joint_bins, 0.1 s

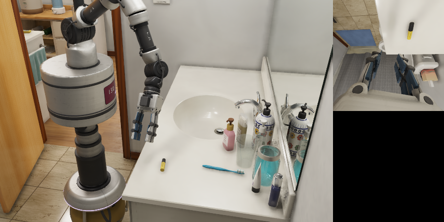R joints 27 50 106 -79 36 -29, 421 -368 1000, -7 -62 -79, 96 -25 11, 46. Torso joints 205. Camera 705 -1332 1660, -17 86 -48, 98 20 0

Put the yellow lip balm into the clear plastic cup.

124 134 125 115 129 131 84 128
